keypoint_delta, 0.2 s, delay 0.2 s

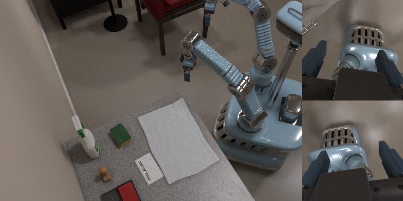R 216 1260 1364, 0 100 0, 34 0 94, 94. L 78 1261 982, 0 100 0, 34 0 94, 94. Camera 2188, -8 84 54, 100 10 0

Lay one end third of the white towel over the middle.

R500468500499500500499499500 L500468501500499499500499499
